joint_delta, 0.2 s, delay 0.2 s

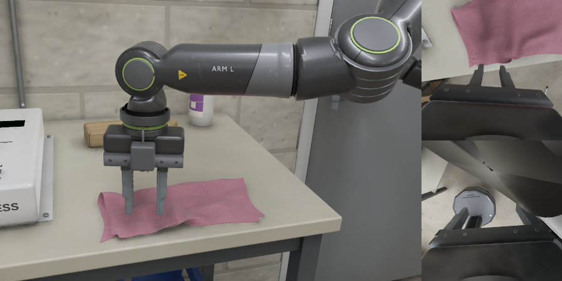R joints -8 -2 122 -2 -114 -3, 325 -234 855, 0 0 -100, 0 -100 0, 110. L joints 18 52 57 49 -86 -81, 455 626 872, 0 1 -100, -87 -50 0, 35. Torso joints 811. Camera 129 1100 1207, 40 -84 -37, -89 -44 6

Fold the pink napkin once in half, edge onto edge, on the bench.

L520494464490506568509
